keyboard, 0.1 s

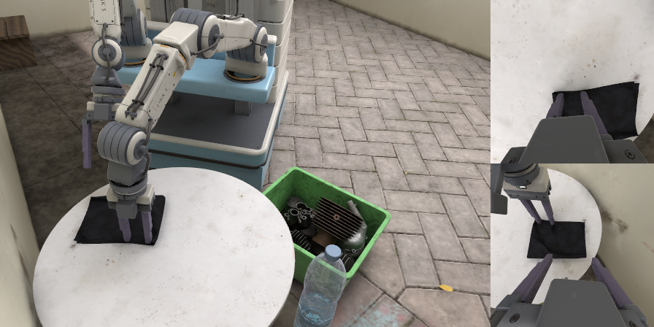R -295 543 661, -2 84 -55, -100 0 4, 78. L -204 624 521, -4 100 0, -100 -4 4, 33. Camera 960, 3 62 78, 100 -4 0

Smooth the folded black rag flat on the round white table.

L> a2 z8
